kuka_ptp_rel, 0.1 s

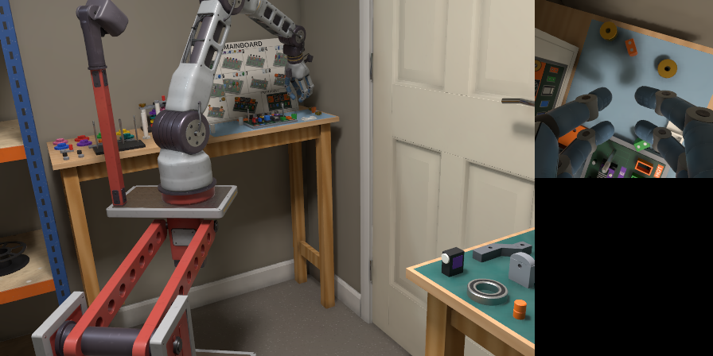R joints 28 26 91 12 43 90, 916 -283 934, 36 -4 -93, -55 -81 -18, 20, tips 18 -18 147, 18 18 147, -18 18 147, -18 -18 147. Torso joints 262. Base. Camera -1072 -510 1272, 93 18 -32, 17 -98 -6

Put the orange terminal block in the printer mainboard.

PTP_REL {A1 -0.23, A2 2.92, A3 -4.82, A4 -1.78, A5 1.43, A6 -2.28}
GRIP(20.4)
